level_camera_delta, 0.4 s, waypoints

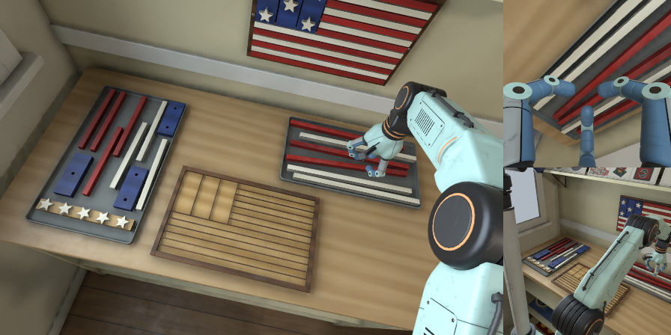R 395 683 395, 0 100 -1, -14 1 99, 32, tips 0 -25 133, 20 12 133, -20 12 133. Base. Camera 1647, 9 88 46, 99 -10 0

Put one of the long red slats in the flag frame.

R502540550501527500498t500502500i499500500m501500500 B500500500
